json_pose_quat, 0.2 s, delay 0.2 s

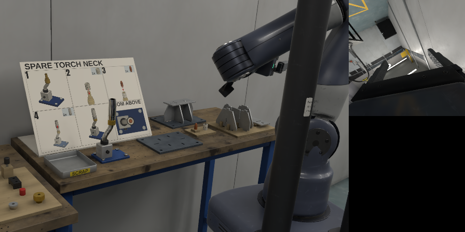R 261 -11 369, 60 -80 -7, 79 59 15, 110. Base. Camera -582 645 513, 86 -43 -29, -42 -90 8
{"arm": {"position": [0.261, -0.011, 0.369], "rotation": [0.633, 0.375, 0.627, -0.256], "gripper": 0.110}, "base": [0.000, 0.000, 0.000]}

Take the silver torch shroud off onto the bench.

{"arm": {"position": [0.267, -0.013, 0.368], "rotation": [0.632, 0.375, 0.628, -0.257]}, "base": [0.070, -0.028, 0.001]}
